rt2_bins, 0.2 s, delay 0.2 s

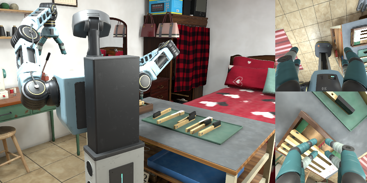R 417 -472 119, 0 0 -100, -82 57 0, 19, tips 19 -18 131, 19 17 131, -19 17 131, -19 -17 131. L 475 60 429, 0 0 -100, 0 -100 0, 112, tips 19 66 131, 19 -66 131, -19 -66 131, -19 66 131. Base. Camera -874 406 520, 81 -54 -23, -56 -83 0

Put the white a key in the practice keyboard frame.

0 122 119 129 128 128 98 213 128 128 128 128 128 128 128 128 128 128 128 128 128 128 128 128 128 128 0 128 128 128 128 128 128 128 128 128 128 128 128 128 128 128
